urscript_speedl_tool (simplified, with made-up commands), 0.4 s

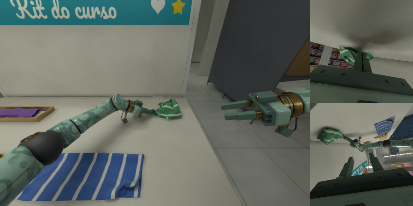R 243 209 285, -88 37 28, -30 1 -95, 47. L -32 383 518, 76 53 36, -44 2 90, 2. Base. Head 0 32. Camera 1211, 0 52 85, 100 0 0

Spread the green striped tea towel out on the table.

right: speedl(in_tool([0.000, 0.000, 0.000, 0.00, 0.00, 0.00]), a=5)
right: rq_move(146)
left: speedl(in_tool([-0.062, -0.012, -0.039, -0.01, 0.03, -0.14]), a=5)
left: rq_move(254)
set_base([0.000, 0.000, 0.000])
set_head([0.00, 0.00])
